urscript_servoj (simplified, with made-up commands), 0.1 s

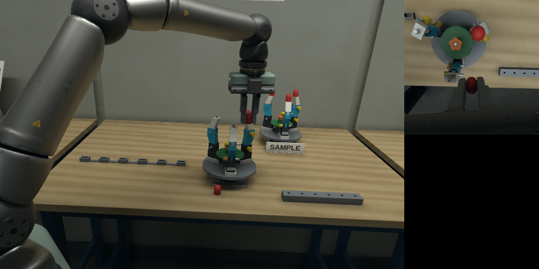R joints -19 34 -34 71 18 80 -66, 626 -20 213, 0 -1 -100, 79 -61 1, 17. Torso joints 461. Base. Camera 19 -498 465, 63 68 -37, 74 -67 3
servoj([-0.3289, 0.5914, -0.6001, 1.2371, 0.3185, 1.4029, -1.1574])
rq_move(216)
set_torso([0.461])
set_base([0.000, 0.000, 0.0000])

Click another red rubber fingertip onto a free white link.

servoj([-0.3954, 0.5206, -0.5970, 1.3255, 0.2794, 1.3890, -1.1425])
rq_move(255)
set_base([0.000, 0.000, -0.0001])
